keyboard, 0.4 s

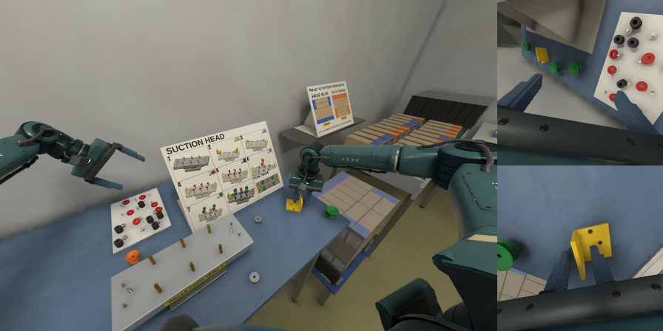R 200 471 451, 0 100 0, -97 0 23, 31. L -395 329 440, 53 76 37, -62 64 -44, 110. Base. Head -20 34. Camera 1356, 0 57 82, 100 0 0

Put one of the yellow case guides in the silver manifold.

R> f2
